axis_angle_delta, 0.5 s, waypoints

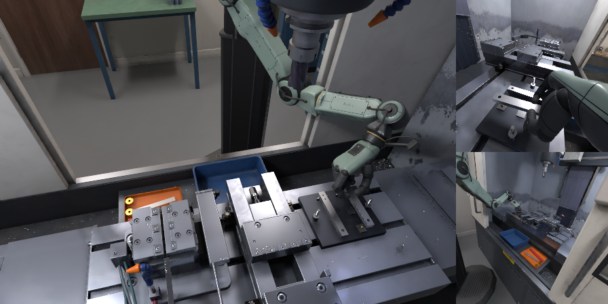R 510 559 1011, 37 23 -90, 59 -81 3, 6, tips 22 38 128, 24 72 131, 8 54 75, -13 52 68. Base. Camera 1119 414 1730, -64 -26 -73, -39 92 2

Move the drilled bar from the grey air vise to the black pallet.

position: 0.0 0.0 -1.0; rotation: -0.12 0.98 -0.17 0.2; gripper: 0.0; thumb: 0.1 1.0 -0.4; index: 0.2 -1.2 -0.6; middle: 0.0 0.0 0.1; ring: 0.0 0.0 0.0
base: 0.0 0.0 0.0
